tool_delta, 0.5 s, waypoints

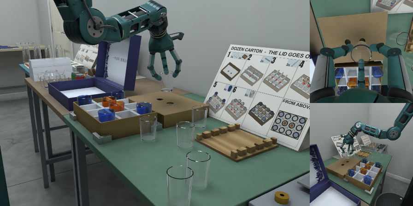R 44 198 1068, 20 97 12, 1 12 -99, 48, tips 0 -32 152, 28 16 152, -28 16 152. Base. Camera 363, 0 28 96, 100 0 0

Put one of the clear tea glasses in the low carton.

R420556485512492434485t500507498i493494497m507492497 B500500500
